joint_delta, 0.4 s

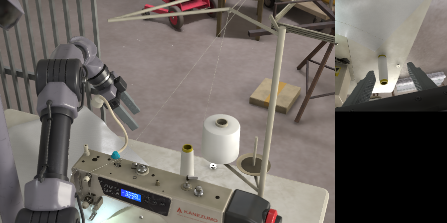R joints -68 55 60 -59 83 82, 386 506 213, 50 -21 -84, 40 92 0, 70. Torso joints 126. Camera -38 -756 1182, 32 75 -58, 92 -39 0

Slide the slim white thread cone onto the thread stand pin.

R549503520507475514500
